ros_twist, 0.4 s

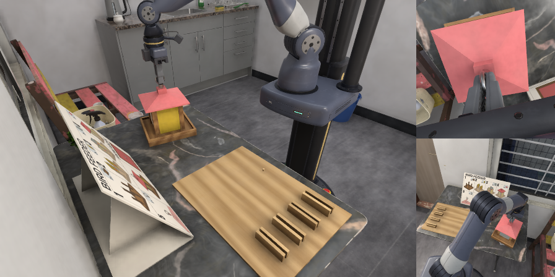R 478 -315 216, 0 0 -100, 26 97 0, 5. Base. Camera 925 451 545, -54 -62 -57, -74 68 -4

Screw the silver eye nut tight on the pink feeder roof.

twist: {linear: {x: 0.000, y: 0.000, z: 0.000}, angular: {x: 0.00, y: 0.00, z: -0.08}}
gripper: {position: 0.000}
cmd_vel: {linear: {x: 0.000, y: 0.000}, angular: {z: 0.000}}
